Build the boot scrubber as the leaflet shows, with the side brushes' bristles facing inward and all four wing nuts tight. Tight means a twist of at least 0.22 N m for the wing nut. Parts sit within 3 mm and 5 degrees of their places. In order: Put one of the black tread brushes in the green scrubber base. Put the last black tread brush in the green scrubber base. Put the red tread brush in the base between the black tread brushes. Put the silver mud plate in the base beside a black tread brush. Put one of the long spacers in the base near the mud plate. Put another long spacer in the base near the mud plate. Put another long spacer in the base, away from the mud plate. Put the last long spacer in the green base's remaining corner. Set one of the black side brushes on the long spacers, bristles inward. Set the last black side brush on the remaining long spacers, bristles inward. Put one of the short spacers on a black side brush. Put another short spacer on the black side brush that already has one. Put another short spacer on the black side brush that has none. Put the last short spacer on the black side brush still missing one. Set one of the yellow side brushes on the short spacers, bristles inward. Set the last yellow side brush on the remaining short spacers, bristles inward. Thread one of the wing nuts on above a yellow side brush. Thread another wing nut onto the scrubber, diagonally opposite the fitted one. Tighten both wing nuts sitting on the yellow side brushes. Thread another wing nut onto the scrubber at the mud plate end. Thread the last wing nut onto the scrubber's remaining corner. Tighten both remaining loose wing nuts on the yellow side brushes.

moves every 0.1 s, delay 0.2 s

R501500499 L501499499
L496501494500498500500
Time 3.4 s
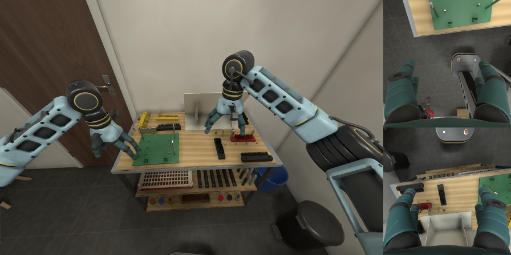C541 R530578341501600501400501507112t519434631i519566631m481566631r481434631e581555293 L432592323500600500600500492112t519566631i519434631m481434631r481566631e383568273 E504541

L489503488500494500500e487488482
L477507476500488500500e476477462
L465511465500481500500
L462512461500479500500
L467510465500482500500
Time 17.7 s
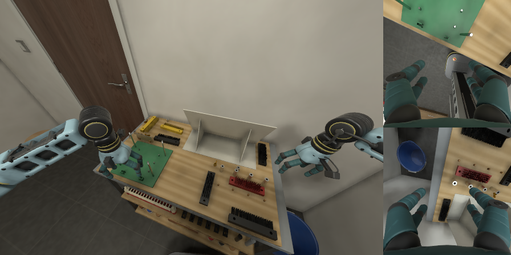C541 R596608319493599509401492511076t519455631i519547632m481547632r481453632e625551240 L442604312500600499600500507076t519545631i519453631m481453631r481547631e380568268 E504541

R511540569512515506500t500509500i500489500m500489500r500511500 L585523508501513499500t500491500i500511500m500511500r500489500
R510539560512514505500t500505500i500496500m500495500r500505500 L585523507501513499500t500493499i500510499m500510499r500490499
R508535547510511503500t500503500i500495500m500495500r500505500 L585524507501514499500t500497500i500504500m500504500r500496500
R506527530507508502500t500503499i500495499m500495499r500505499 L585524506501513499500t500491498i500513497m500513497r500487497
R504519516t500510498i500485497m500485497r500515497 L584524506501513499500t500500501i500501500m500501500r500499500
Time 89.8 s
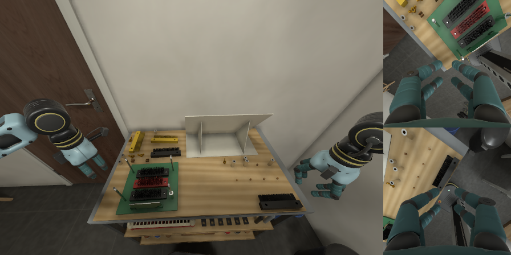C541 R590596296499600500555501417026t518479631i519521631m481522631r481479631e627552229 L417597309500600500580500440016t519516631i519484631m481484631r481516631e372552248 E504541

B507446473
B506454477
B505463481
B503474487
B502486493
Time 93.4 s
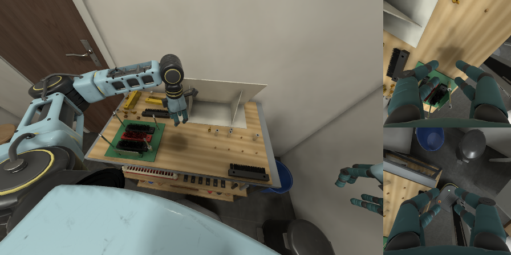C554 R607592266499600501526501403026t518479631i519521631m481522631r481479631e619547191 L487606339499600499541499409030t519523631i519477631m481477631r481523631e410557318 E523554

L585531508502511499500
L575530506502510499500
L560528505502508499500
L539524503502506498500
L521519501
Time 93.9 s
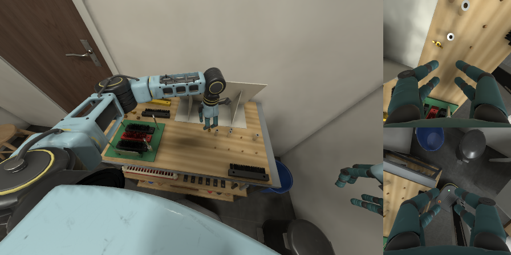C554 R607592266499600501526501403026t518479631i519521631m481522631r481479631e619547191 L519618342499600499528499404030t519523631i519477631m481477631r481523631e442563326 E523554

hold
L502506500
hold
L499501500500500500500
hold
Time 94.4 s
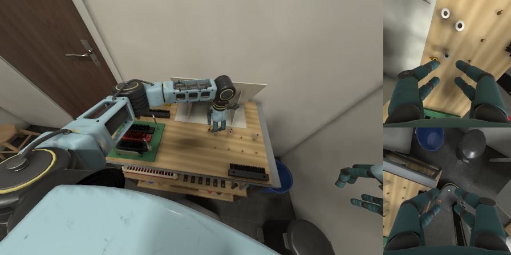C554 R607592266499600501526501403026t518479631i519521631m481522631r481479631e619547191 L526624343500600500524500403030t519523631i519477631m481477631r481523631e452566326 E523554

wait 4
L498499500
L497499500
hold
hold
hold
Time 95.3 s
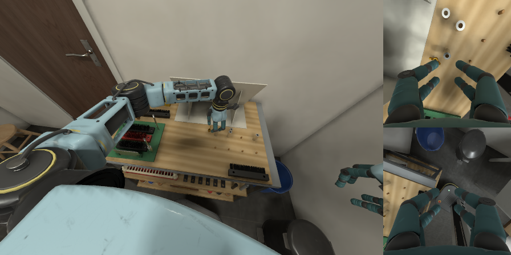C554 R607592266499600501526501403026t518479631i519521631m481522631r481479631e619547191 L526625343500600500524500403030t519523631i519477631m481477631r481523631e452566326 E523554

L499500500
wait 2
L499505499
L500511499
L501518499
L502522500
L501523500
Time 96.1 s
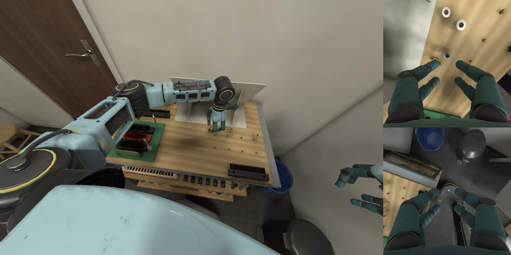C554 R607592266499600501526501403026t518479631i519521631m481522631r481479631e619547191 L526626343500600500524500403030t519523631i519477631m481477631r481523631e452567325 E523554

L500521500
L499516499
L499512499
hold
hold
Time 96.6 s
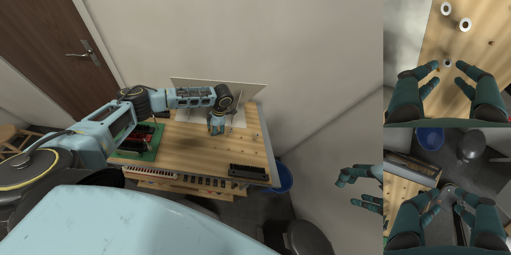C554 R607592266499600501526501403026t518479631i519521631m481522631r481479631e619547191 L527634343500600500524500403030t519523631i519477631m481477631r481523631e453570324 E523554

hold
hold
hold
Lt500494500i500505500m500505500r500495500
hold
Lt500494500i500505500m500505500r500495500
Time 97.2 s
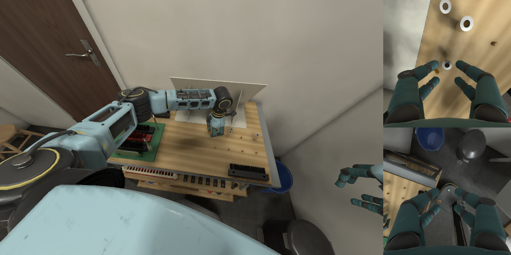C554 R607592266499600501526501403026t518479631i519521631m481522631r481479631e619547191 L527636343500600500524500403030t519523631i519477631m481477631r481523631e453571324 E523554

Lt500494500i500505500m500505500r500495500
Li500505500m500505500r500495500
Lt500499500i500501500m500501500r500499500
Lt500495498i500507498m500507498r500494498
Lt500491496i500514495m500513495r500487495
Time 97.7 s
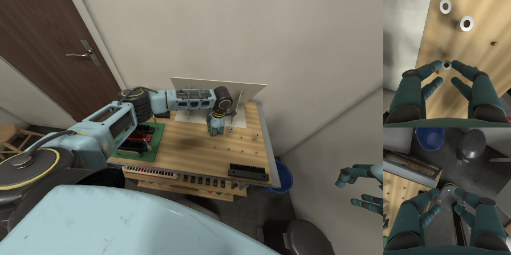C554 R607592266499600501526501403026t518479631i519521631m481522631r481479631e619547191 L527636343500600500524500403015t519514632i519484631m481484631r481515631e453571324 E523554

Lt500487494i500519491m500518492r500482492
Li500519491
Lt500488495
Li500518492m500509496r500492496
Lr500491496
hold
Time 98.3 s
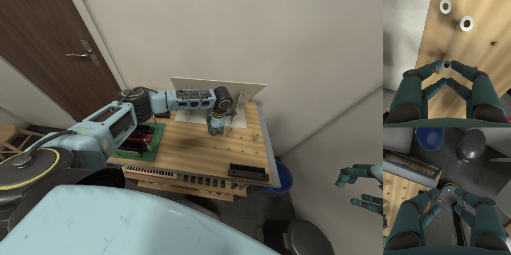C554 R607592266499600501526501403026t518479631i519521631m481522631r481479631e619547191 L527636343500600500524500403011t519512630i519485631m481494628r481506628e453571324 E523554

L499498499
hold
L499497500t500489496m500508496r500492496
Li500517493r500493497
Lt500490496m500507497
L499499499i500516493
Lt500490497i500515494m500506498r500494498
Lt500491497m500505498r500495498
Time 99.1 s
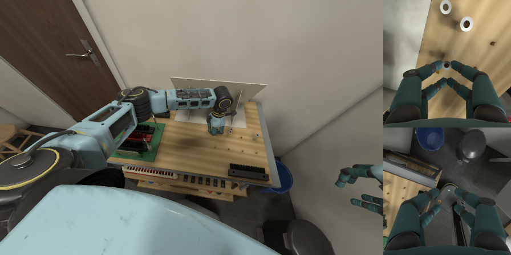C554 R607592266499600501526501403026t518479631i519521631m481522631r481479631e619547191 L527635343500600500524500403011t519513630i519485631m481494628r481506628e453571324 E523554

Li500514495
L499494499t500492497i500512495m500503498r500497498
L499485499t500494498i500510497m500501500r500499500e499491503
L487476497500497500500t500495498i500509497m500499500r500501500
L466470492500492500500i500508497
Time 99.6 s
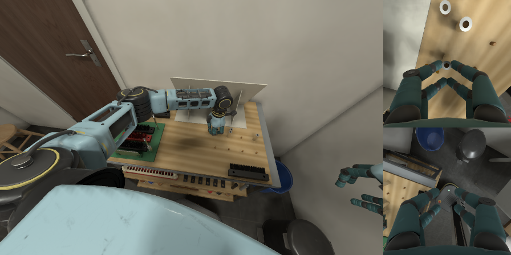C554 R607592266499600501526501403026t518479631i519521631m481522631r481479631e619547191 L527635343500600500524500403012t519513631i519485631m481494628r481506628e453571324 E523554

L443469488500486500500t500496499i500508497m500499500r500501500
L425470485500481500500
L415473483499477500500t500494498i500510496m500501499r500499499
L411476482499476501500m500502499e416484481
L410477481499476501500i500509497r500499500
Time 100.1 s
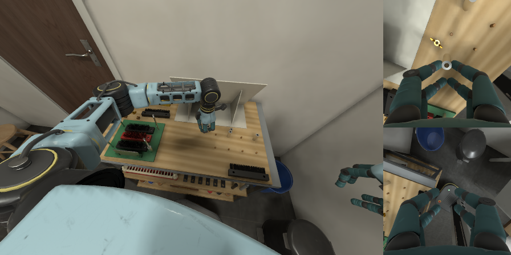C554 R607592266499600501526501403026t518479631i519521631m481522631r481479631e619547191 L511624340501600501537501407012t519514631i519485631m481492629r481508629e438567325 E523554

L409478480499476501500i500510497r500498500
L409479480499475501500t500493497i500511496m500503499r500497499
L408479479498475501500m500502499
L407478482498475501500i500510496r500499499
L406477487499476501500t500494498m500501500
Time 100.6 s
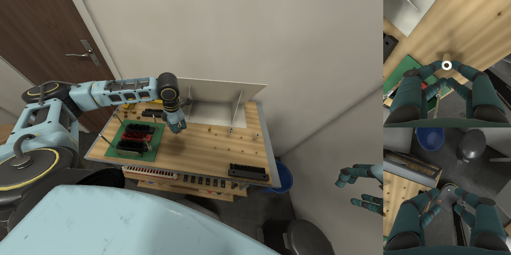C554 R607592266499600501526501403026t518479631i519521631m481522631r481479631e619547191 L478615333501600501564500424012t519513631i519485631m481493628r481507628e406560314 E523554

L406477491499476501500i500511496m500502499r500498499
L407478492499476502500t500493498i500513495m500504499r500496499
L409479489499476501500t500492497e473470418
L410479483499476501500e482475416
L412479476499476501500t500493498i500511496m500502499r500498499
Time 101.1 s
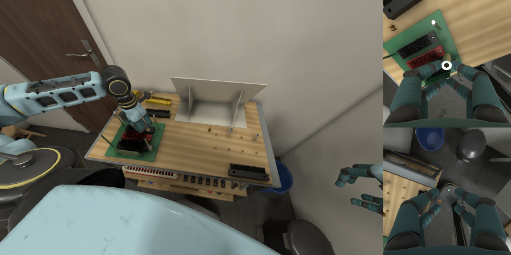C554 R607592266499600501526501403026t518479631i519521631m481522631r481479631e620547191 L443607329501600500585500448012t519513631i519485631m481493628r481507628e383546286 E523554

L415478468499476501500t500495499i500509497m500500499r500500499
L421480467499477501500i500508497m500499500r500501500
L429485471500480501500t500496499i500506498m500498501r500502501
L444493480500484501500t500497498i500505498m500497501r500503501e508495457
L462501488t500497499i500504499m500496502r500503502
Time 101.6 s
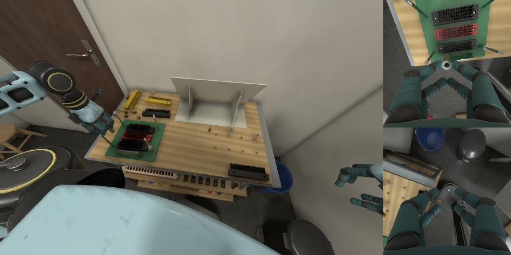C554 R607592267499600501526501403026t518479631i519521631m481522631r481479631e620548192 L411599321501600500597499476012t519513632i519485631m481493628r481508628e378538254 E523554

L479505494t500498499i500504499r500504501
Lt500496499i500507498m500501500r500499500
L496503499t500494497i500510496m500504498r500496498
L499501499t500494498
Lt500494498i500509497r500497499
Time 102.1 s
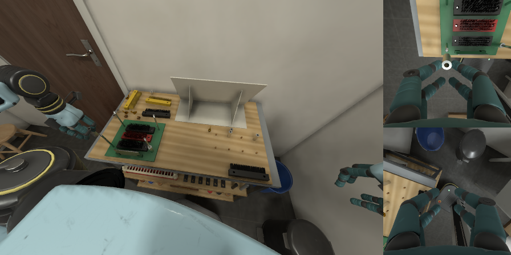C554 R607592267499600501526501403026t518479631i519521631m481522631r481479631e620548191 L399599317500600500599500487013t519514631i519485631m481490630r481510630e381536243 E523554

Lt500493498i500511496m500503499r500497499
Lt500492497i500512495m500504498r500496498
Li500512496m500504499r500497499
Li500511496m500502499r500498499
Lt500494498i500510497m500501500r500499500
hold
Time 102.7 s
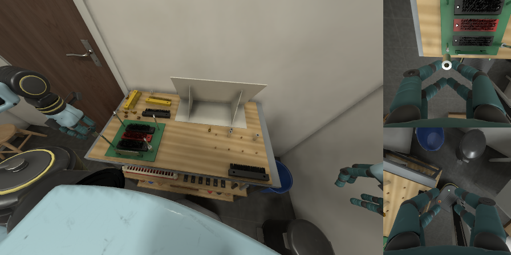C554 R607592267499600501526501403026t518479631i519521631m481522631r481479631e620548192 L399600317500600500599500487012t519513631i519485631m481493628r481507628e380536243 E523554

Li500509497r500499500
Lt500495499m500500501r500501500
Li500508497m500499500
Lt500496499i500507498m500498501r500502501
L501500499t500497499i500505498m500497501r500502501
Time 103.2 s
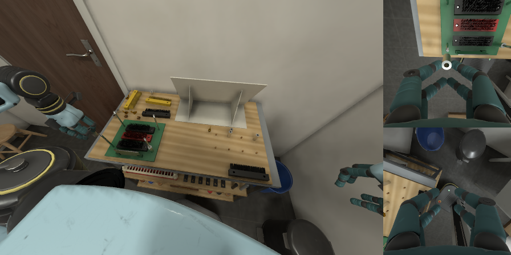C554 R607592267499600501526501403026t518479631i519521631m481522631r481479631e620548192 L399600317500600500599500487012t519513631i519485631m481493629r481508629e380536243 E523554

Lm500497501r500503501
Li500504499m500497501r500503501
Lt500498499i500503499m500497501r500503501
hold
Lr500502501
Lt500497499i500505498m500501500r500499500
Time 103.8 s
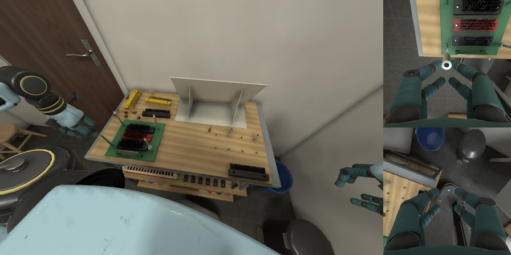C554 R607592267499600501526501403026t518479631i519521631m481522631r481479631e620548192 L399600317500600500599500487013t519513632i519484631m481489630r481511630e380536243 E523554

L500500500t500495498i500508497m500504498r500496498
L500499502
L501499504r500497499
L501499506t500494498i500509497m500503499r500497499
L501499507t500493498i500511496m500504499r500496499
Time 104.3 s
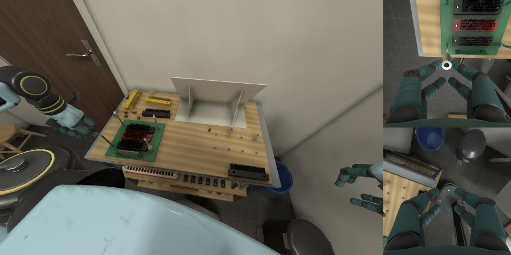C554 R607592267499600501526501403026t518479631i519521631m481522631r481479631e620548192 L399600317500600500599500487012t519513631i519485631m481491629r481510629e380536243 E523554

L501499508501500500500
L501501506t500494498i500510496m500502499r500498499
L500504504t500496499i500507498m500498501r500502501
L501506501t500497499i500506498m500497501r500503501
L501507500i500505498m500496501r500504501
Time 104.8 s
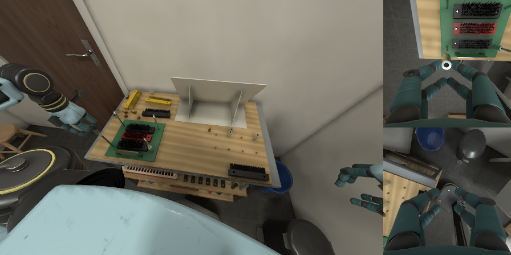C554 R607592267499600501526501403026t518479631i519521631m481522631r481479631e620548191 L399600320500600500599500487012t519513631i519485631m481493629r481507629e380537246 E523554

L501507499t500498499i500504499r500504501
L500508499m500497501
L500506499t500497499i500505499m500499501r500501501
Lt500494498i500509497m500503499r500496499
L500502499t500493498i500511496m500506498r500494498
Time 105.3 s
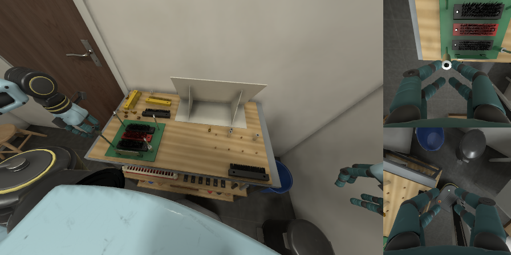C554 R607592267499600501526501403026t518479631i519521631m481522631r481479631e620548191 L400602320500600501599500487013t519514631i519484631m481489630r481511630e380537247 E523554

Lt500494498i500510496m500505498r500495498
Lt500495498i500508497m500501499r500499499
Lt500497499i500507498m500498501r500502501
Li500505498m500497501r500503501
L499503499t500498500i500504499m500496502r500504502
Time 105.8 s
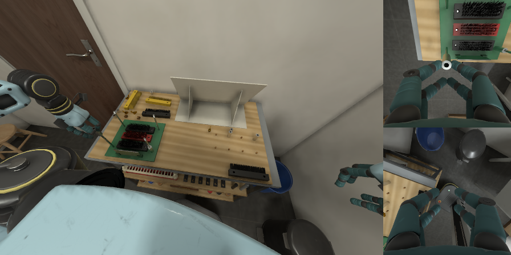C554 R607592267499600501526501403026t518479631i519521631m481522631r481479631e620548192 L400604320500600501599500487012t519513631i519485631m481492629r481508629e380537247 E523554

L499511499t500498499
L499522500i500504499r500503501
L500535500i500503499m500498500e498504509
L500544500e497506512
L501550500t500496499i500506498m500502499r500498499
L501551499t500494498i500510497m500506498r500494498
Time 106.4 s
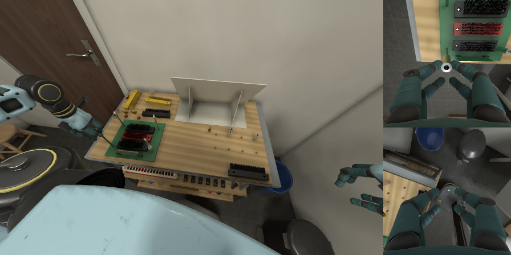C554 R607592267499600501526501403026t518479631i519521631m481522631r481479631e620548192 L399609320500600501599500487013t519514631i519484631m481488630r481512631e379537248 E523554

L500550499t500492497i500513495m500508497r500492497
L500542498
L500530498t500494498i500510496m500502499r500498499
L500517498t500496498i500508497m500499500r500501500
L500508498t500497499i500506498m500497501r500503501
